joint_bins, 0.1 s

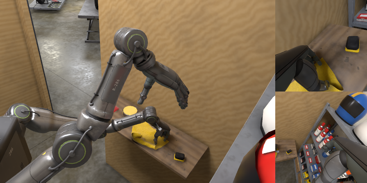R joints 123 10 33 14 -115 24, 710 13 630, 0 0 -100, 100 0 0, 114, tips 18 -13 147, 25 124 148, 5 125 149, -15 125 145, -33 123 122. L joints 54 23 64 12 -90 31, 847 353 23, -10 -14 -98, -90 -42 15, 35, tips 18 -19 148, 18 -91 149, 7 -52 89, -12 -48 78, -25 -46 71. Torso joints 913. Camera 550 -547 1081, 11 80 -59, 99 -10 6

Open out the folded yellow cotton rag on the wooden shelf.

128 128 130 128 127 128 255 128 128 128 128 128 128 128 128 128 128 128 128 128 128 128 124 131 140 131 122 127 96 128 130 128 128 125 128 128 128 128 128 128 128 128 128 128 128
